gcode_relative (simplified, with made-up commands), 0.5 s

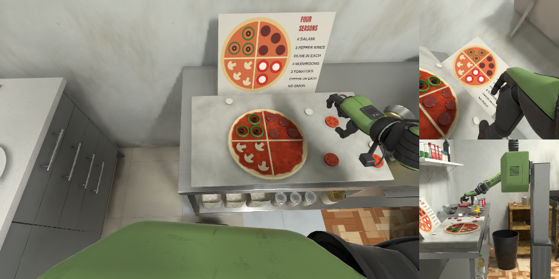R 469 -329 1128, 40 4 -92, 85 36 38, 37, tips 15 11 113, 15 83 115, 6 44 74, -10 40 66. Camera 114 4 1623, 47 3 -88, 7 -100 0

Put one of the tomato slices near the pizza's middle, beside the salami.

G91 G1 X21.2 Y-39.7 Z-1.6 A5.4 B-4.7 C-19.2 S38.0
